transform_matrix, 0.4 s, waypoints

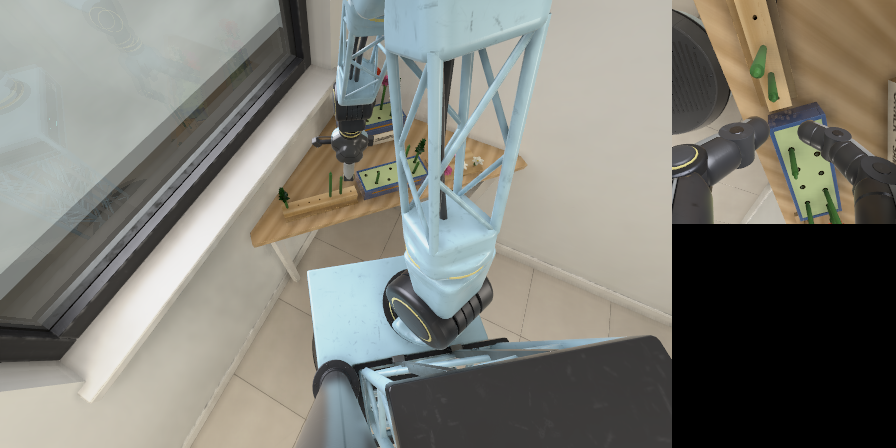R 518 72 969, 9 -2 -100, 98 -15 9, 24, tips 0 -25 176, 30 123 159, 0 22 178, -30 124 157. Camera 0 194 1667, 42 -7 -90, -16 -99 0
matrix: 0.155 0.984 0.091 0.518 0.988 -0.154 -0.015 0.072 -0.001 0.093 -0.996 0.969; gripper: 0.024; thumb: 0.000 -0.025 0.176; index: 0.030 0.123 0.159; middle: 0.000 0.022 0.178; ring: -0.030 0.124 0.157

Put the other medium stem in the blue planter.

matrix: 0.166 0.982 0.090 0.512 0.986 -0.165 -0.016 0.090 0.000 0.092 -0.996 0.965; gripper: 0.025; index: 0.030 0.125 0.156; middle: 0.000 0.024 0.178; ring: -0.030 0.125 0.157
